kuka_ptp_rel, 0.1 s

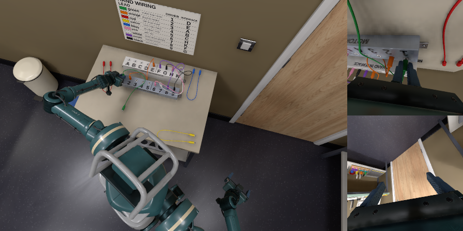R joints 80 88 -110 136 -160 49 -103, 410 -330 99, 71 0 -71, 0 100 0, 110. L joints 77 109 -111 103 58 -13 34, 359 611 67, 69 18 -70, -25 97 0, 12. Torso joints 391. Base. Camera 63 -134 1344, 26 24 -93, 74 -68 3

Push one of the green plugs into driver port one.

R: PTP_REL {A1 0.01, A2 -0.05, A3 0.01, A4 0.00, A5 0.02, A6 0.05, A7 0.00}
L: PTP_REL {A1 0.25, A2 -0.15, A3 -0.45, A4 -0.17, A5 -0.48, A6 0.17, A7 0.44}
L: GRIP(0.0)
